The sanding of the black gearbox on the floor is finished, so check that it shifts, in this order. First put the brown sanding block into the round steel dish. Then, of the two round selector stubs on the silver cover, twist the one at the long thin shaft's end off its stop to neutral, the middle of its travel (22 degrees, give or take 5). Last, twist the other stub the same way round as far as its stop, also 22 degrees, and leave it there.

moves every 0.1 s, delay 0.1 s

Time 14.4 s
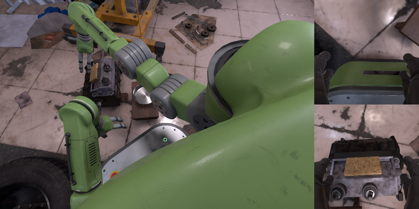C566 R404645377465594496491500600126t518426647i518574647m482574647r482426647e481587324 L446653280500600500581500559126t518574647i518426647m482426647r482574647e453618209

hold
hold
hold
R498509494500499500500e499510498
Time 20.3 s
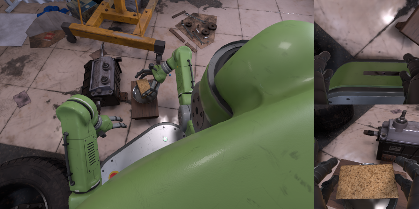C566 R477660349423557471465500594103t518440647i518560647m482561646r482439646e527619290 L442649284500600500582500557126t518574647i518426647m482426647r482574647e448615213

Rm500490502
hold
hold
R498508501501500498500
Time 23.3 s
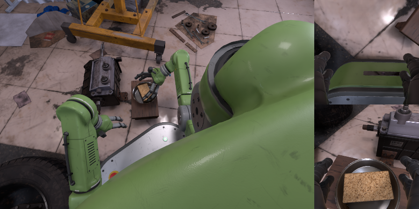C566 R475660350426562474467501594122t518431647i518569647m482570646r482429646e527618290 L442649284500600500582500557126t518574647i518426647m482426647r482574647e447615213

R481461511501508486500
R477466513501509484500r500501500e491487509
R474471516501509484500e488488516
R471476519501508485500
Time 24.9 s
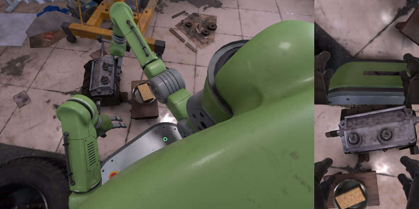C566 R441639373470595495503507600119t518432647i518567647m482567646r482433647e502598314 L442649284500600500582500557126t518574647i518426647m482426647r482574647e448615213

R460496524502508484500t500511500i500488500m500487500r500512500
R463501523502509484500t500508500i500489500m500488500r500512500
R473512517503509485500t500505500i500488500m500487500r500512500
R484523510503508486500t500505500i500488500m500487500r500512500
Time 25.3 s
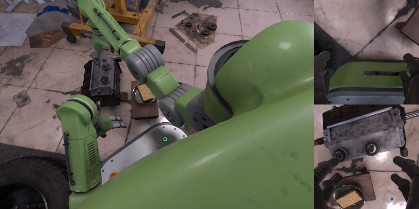C566 R427641383493600497517504599092t518444647i518553647m482551646r482448647e483584326 L442649284500600500582500557126t518574647i518426647m482426647r482574647e448615213

R493528504502505491500t500506500i500488500m500487500r500512500
R497527501t500508500i500488500m500487500r500512500
R500522500t500509500i500488500m500488500r500512500
R500515499t500509500i500488500m500488500r500512500
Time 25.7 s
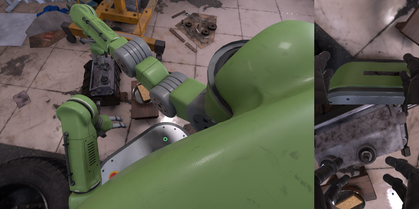C566 R425652384501600498521501598069t518453647i518538647m482536646r482463647e478585328 L442649284500600500582500557126t518574647i518426647m482426647r482574647e448615212

R500507500t500509500i500488500m500488500r500512500
Rt500510500i500488500m500488500r500512500e501515498
Rt500512500i500489500m500495500r500510500e501513498
Rt500512500i500495500m500495500r500505500
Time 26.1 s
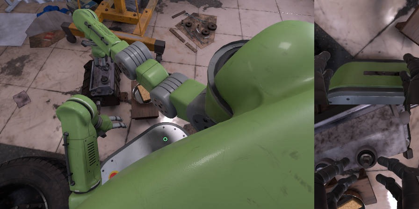C566 R425654384501600499521501598042t518466647i518524647m482523646r482476647e478588328 L442649284500600500582500557126t518574647i518426647m482426647r482574647e448615213

Rt500513500i500496500r500504500
Rt500503499i500495499m500495499r500505499
Rt500510496i500481494m500482494r500518494
R501499499t500505500i500497500m500497500r500503500
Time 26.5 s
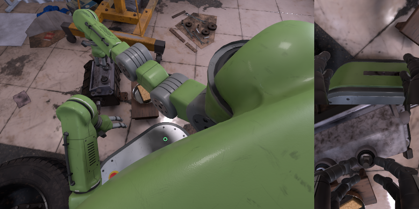C566 R425654384501600499521501598023t518477646i518516645m482516645r482484645e478589328 L442649284500600500582500557126t518574647i518426647m482426647r482574647e448615213

Rt500503501i500498501m500499501r500502501
Rt500501502i500505502m500502503r500499503
Rt500504500m500498501r500502501
Rt500505500r500504500
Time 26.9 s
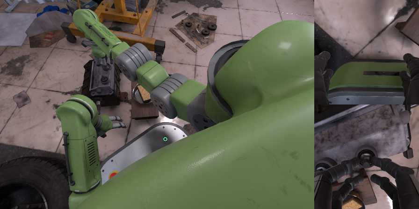C566 R425654384501600499521501598018t518482647i518516646m482514646r482487647e478589328 L442649284500600500582500557126t518574647i518426647m482426647r482574647e448615212

Rt500505500m500496500r500505500
Rt500504500m500496500r500505500
Rt500505500m500496500r500505500
Rt500505500m500496500r500505500
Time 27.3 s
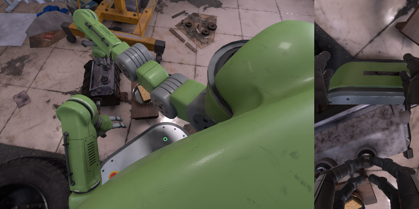C566 R425654384501600499521501598014t518487647i518517646m482509646r482493647e478589328 L442649284500600500582500557126t518574647i518426647m482426647r482574647e448615212

Rt500499500m500496500
Rm500495500
Rt500508497i500491497m500492496r500509496
Rt500518492i500478490m500480488r500522487
Rt500526486i500468482m500469478r500533477
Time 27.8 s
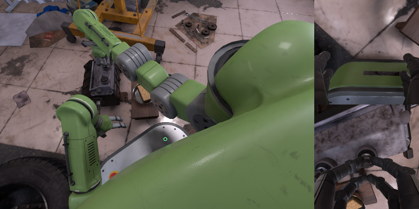C566 R425654384501600499521501598009t518489646i518513645m482507646r482495647e478589328 L442649284500600500582500557126t518574647i518426647m482426647r482574647e448615213

Rt500526484i500468480m500466476r500535474
Rt500526485i500469481m500467477r500534475
hold
R501501501r500534476
R501502500
R501504500
R501506500
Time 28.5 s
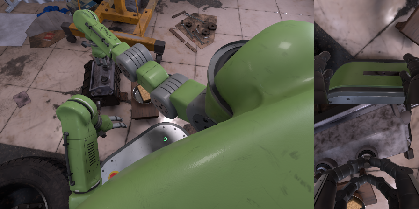C566 R425654384501600499521501598005t518491646i518512644m482506645r482496646e478589328 L442649284500600500582500557126t518574647i518426647m482426647r482574647e448615213

R501507500
R502508500500499499500
R502508501500495499500
R502508502500490499500
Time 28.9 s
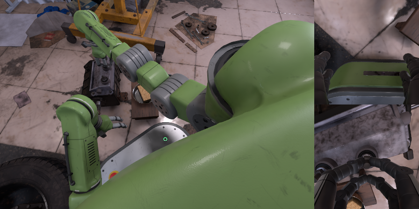C566 R427654383500600499515501599005t518490646i518511644m482506645r482496646e482589328 L447649283500600500580500560126t518574647i518426647m482426647r482574647e455614212

R502508502500487499500
R502508502500487499500
R502508502500487499500
R502508502500487498500
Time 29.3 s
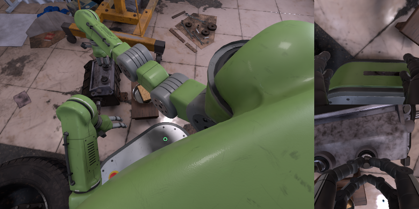C566 R427654384499600499496501600005t519490646i518511644m482506645r482496646e482590328 L447649283500600500580500560126t518574647i518426647m482426647r482574647e455614212

R502508502500486498500
R501508501500486499500
R501508501500487499500
R501508501501488499500
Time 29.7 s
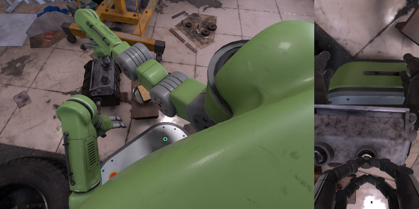C566 R425655386500600499479501598005t519490646i518511643m482506645r482496646e478590330 L442649285500600500582500557126t518574647i518426647m482426647r482574647e448615213

R501508501501492499500
hold
R502508500500500498500
hold
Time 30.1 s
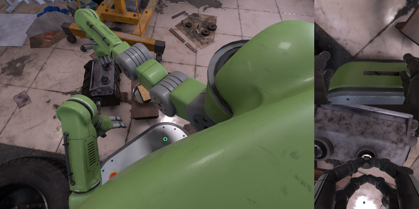C566 R427654385500600500469500595005t519490646i518511643m482506645r482496646e482589329 L447649283500600500580500560126t518574647i518426647m482426647r482574647e455614212

hold
R502503500t500520490i500477488m500474484r500527483
R502498500t500507497i500491497m500490496r500510495
R501497500t500499500i500500501m500501500r500499500
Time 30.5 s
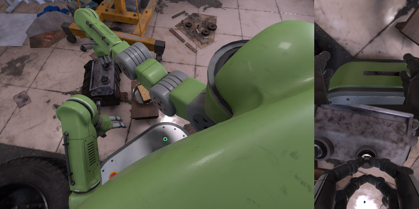C566 R425654386501600499472501596007t519489646i518512644m482506646r482495646e478589330 L442649285500600500582500557126t518574647i518426647m482426647r482574647e448615213

R501497500t500499500i500501500m500501500r500499500
R501494500t500499499i500501499m500501499r500499499
R500489499t500498499i500502499m500502499r500499499e500500500 Le500499500
R499480498500501500500t500495500i500506500m500507500r500494500
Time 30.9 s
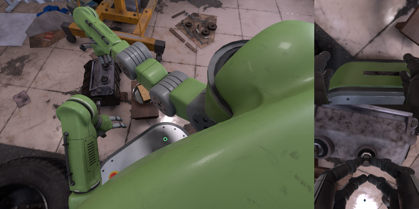C566 R425652386501600500472500596011t519487646i518513644m482508645r482493646e478589329 L442649284500600500582500557126t518574647i518426647m482426647r482574647e448614212

R500474493500502500500t499492501i500509502m500510501r500488501
R502477476500503500500t499495501i500509502m500510501r500488501
R505487457500504500500i500505502
R505498447499505500500i500501501
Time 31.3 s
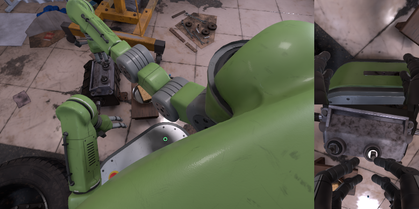C566 R426643377500600501476499597026t518480647i518522646m482518646r482482647e481590322 L442649284500600500582500557126t518574647i518426647m482426647r482574647e448614212

R504506449499505499500i500498501e513520467
R503518466499504499500i500497500
R501525484499503499500i500498500
R501523495
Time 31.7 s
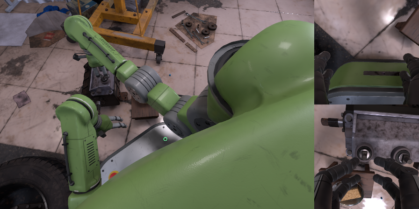C566 R427649362501600501482499598024t518480647i518520646m482520646r482480647e485599312 L442649284500600500582500557126t518574647i518426647m482426647r482574647e448614213

R501516499499501500500
R501508500
hold
hold
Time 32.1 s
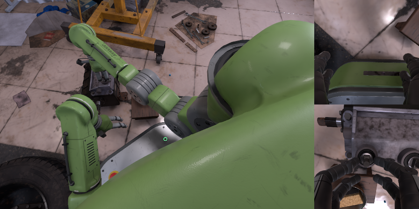C566 R427653362501600500483500599024t518480647i518520646m482520646r482480647e485601311 L442649284500600500582500557126t518574647i518426647m482426647r482574647e448614212

hold
Rt500505500i500495500m500496500r500505500
hold
Rt500505500i500495500r500505500
Rt500505500i500495500m500496500r500505500
Rt500505500i500495500m500496500r500505500
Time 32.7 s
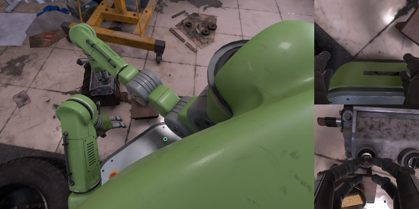C566 R427653362501600500483500599014t518486647i518515647m482516646r482485647e485601311 L442649284500600500582500557126t518574647i518426647m482426647r482574647e448614213

Rt500505500i500495500m500496500r500505500
Rt500500499i500499500m500496501r500505500
R500500499m500496501r500505500
R500501499t500500499i500500499m500495500r500505500
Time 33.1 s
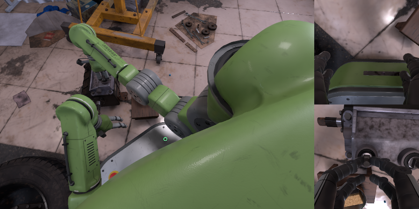C566 R427653362501600500483500599010t518488647i518513647m482512647r482491647e485601311 L442649284500600500582500557126t518574647i518426647m482426647r482574647e448614213

R499503499m500494500r500504500
R499505500t500504499i500493497m500493497r500506497
R500506499t500514494i500478491m500480489r500519489
R500507499t500523488i500468482m500469479r500531479
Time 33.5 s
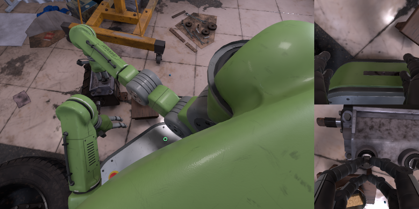C566 R427654362501600500483500599008t518488646i518512645m482507647r482495646e485601311 L442649284500600500582500557126t518574647i518426647m482426647r482574647e448614213

R501507499t500526485i500465479m500466476r500534475
R501507499499497499500i500466480r500534476
R500507500500491499500
R500507501500487499500
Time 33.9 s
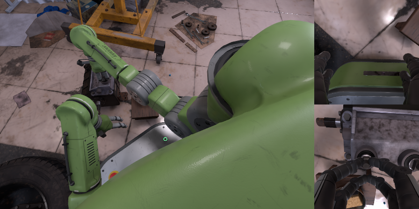C566 R426654362500600500480500598006t518488646i518510645m482506645r482496645e485601312 L442649284500600500582500557126t518574647i518426647m482426647r482574647e448614213

R500507501500485499500r500533477
R500507501500484499500
R500507501500484499500
R500507501500484499500
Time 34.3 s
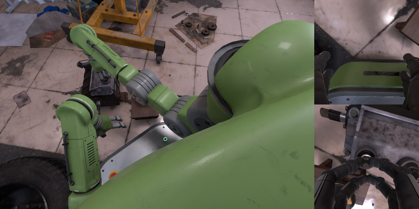C566 R426654363500600500459500591006t519488646i518510645m482506645r482496645e484602313 L442649284500600500582500557126t518574647i518426647m482426647r482574647e448614213

R499507501500484499500
R499507501500484499500
R499507501501485499500i500468481
R500507500501488499500
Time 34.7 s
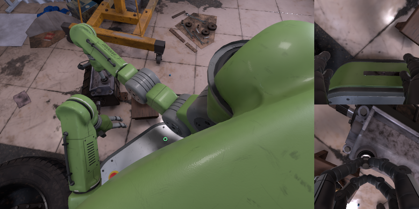C566 R426654364500600500439500579006t519488646i518510645m482506645r482496645e483602314 L442649284500600500582500557126t518574647i518426647m482426647r482574647e448614213

hold
hold
hold
R501501498t499514493i500482492m500482490r500518490
R500497498t501500500i500499500m500499500r500501500
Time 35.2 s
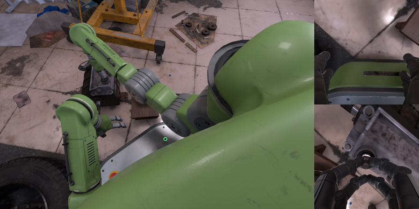C566 R425654364500600500434500575006t519488646i518510645m482506645r482496645e483602314 L442649284500600500582500557126t518574647i518426647m482426647r482574647e448614213

R500496499t500499500i500501500m500501500r500499500
R500496499t500498500m500501500r500499500
R500495499t500498500i500500499m500501499r500499499
R500492499t500497500i500501499m500502499r500498499
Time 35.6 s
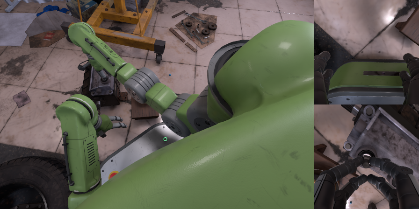C566 R426653363501600500433500575011t520486646i518513645m482508646r482493646e483601313 L442649284500600500582500557126t518574647i518426647m482426647r482574647e448614212

R500487499t499491500i500509500m500512500r500487500
R501482499t499486500i500516501m500518501r500481501
R505474496t499483500i500520501m500521501r500477501e501491499
R509467493t500482500i500520501m500521501r500478501e504489497
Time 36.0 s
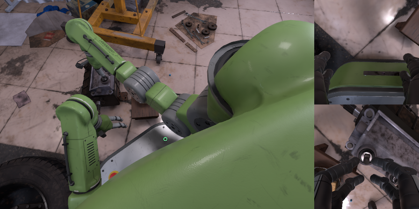C566 R426647363501600501433500575032t519475646i518523646m482521646r482480646e484598313 L442649284500600500582500557126t518574647i518426647m482426647r482574647e448614212

R513464490t500489500i500512500
R516465488t500496500i500506500
R514472489
R510479492
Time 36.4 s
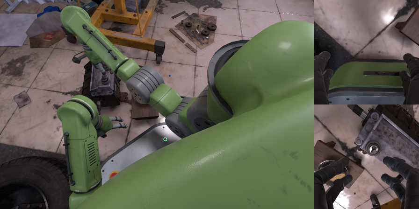C566 R435633357500600501431499572060t519462646i518538646m482537647r482463647e493593309 L448649283500600500580500560126t518574647i518426647m482426647r482574647e455615211

R505488495e504484497 Le500501500
hold
hold
hold
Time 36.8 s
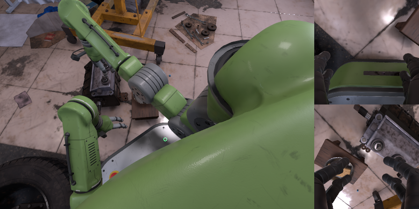C566 R436630355501600501431500573060t519462646i518538646m482538647r482462647e494589308 L447650283500600500580500560126t518574647i518426647m482426647r482574647e455616211

hold
hold
hold
hold
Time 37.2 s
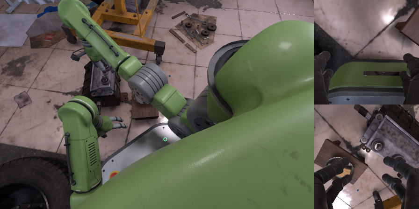C566 R436630355501600500431500573060t519462646i518538646m482538647r482462647e494589308 L447650283500600500580500560126t518574647i518426647m482426647r482574647e455616211

hold
hold
hold
hold
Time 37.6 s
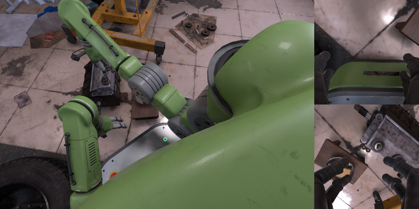C566 R436630355501600500431500573060t519462646i518538646m482538647r482462647e494589308 L447650283500600500580500560126t518574647i518426647m482426647r482574647e455616211

done
